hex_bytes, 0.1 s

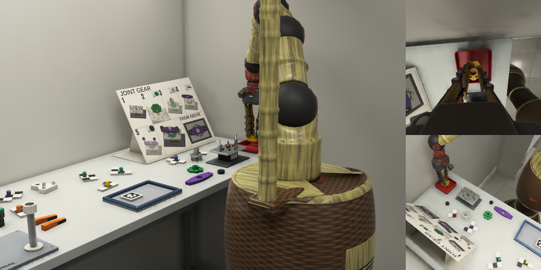R 199 526 2088, -1 100 0, 76 0 -65, 22. Camera 599, 0 25 97, 100 1 0

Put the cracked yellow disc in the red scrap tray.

8097FF869800800800E6F
